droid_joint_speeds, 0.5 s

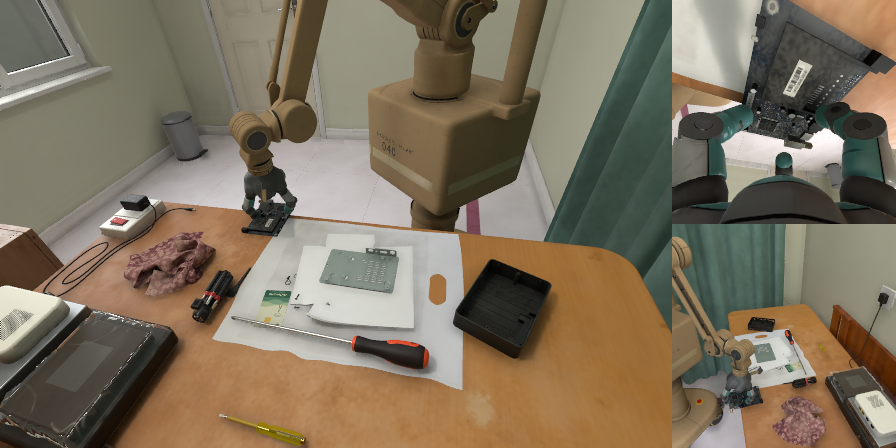R joints -3 61 155 -11 94 54, 577 -7 29, -6 -19 -98, 63 -77 11, 72, tips 0 -46 119, 40 23 119, -40 23 120. Torso joints 122. Camera 726 715 508, -32 -71 -62, -87 48 -10

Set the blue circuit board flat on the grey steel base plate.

[0.01, -0.01, 0.01, 0.00, 0.00, 0.02, 0.45, 0.000, 0.000, 0.000, 0.000, 0.000, 0.000, 0.000, 0.000, 0.000, 0.000]
